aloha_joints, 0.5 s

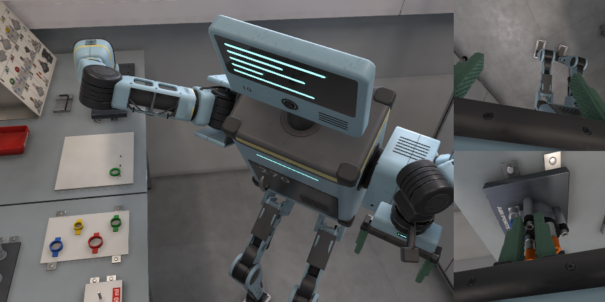R joints 144 40 83 98 73 67 -1, 47 -747 84, -16 -15 -98, 68 -73 0, 14. L joints 31 128 30 129 -43 85 -133, 319 292 244, 0 0 -100, 0 -100 0, 110. Torso joints 366. Base. Camera 909 260 951, -65 -38 -66, -53 85 3
[0.535, 2.237, 0.517, 2.254, -0.748, 1.490, -2.316, 1.00, 2.516, 0.705, 1.447, 1.704, 1.274, 1.161, -0.011, 0.12, 0.366, 0.000, 0.000, 0.000]

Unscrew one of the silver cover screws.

[0.535, 2.236, 0.517, 2.253, -0.748, 1.490, -2.316, 1.00, 2.700, 0.716, 1.405, 1.765, 1.322, 1.102, -0.813, 0.00, 0.366, 0.000, 0.000, 0.000]
